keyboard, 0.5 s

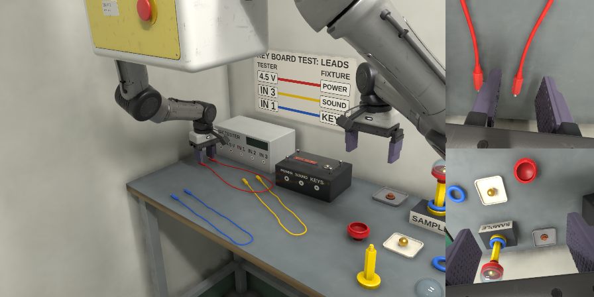R 324 405 892, 0 100 0, -69 0 72, 94. L -107 612 1386, -5 100 6, -78 0 -62, 40. Camera 655, -3 39 92, 100 7 0

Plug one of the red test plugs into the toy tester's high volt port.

L> a1 f23 w1 i3 q1 j3 x18
